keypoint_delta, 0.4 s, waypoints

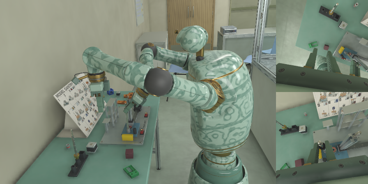R -102 531 1087, -67 73 10, 14 0 99, 19. L -185 406 865, -1 100 0, -3 0 100, 28. Base. Camera 704, -3 37 93, 100 8 0

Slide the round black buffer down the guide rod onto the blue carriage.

R500552500501500503500500495 L500500500 B500500500
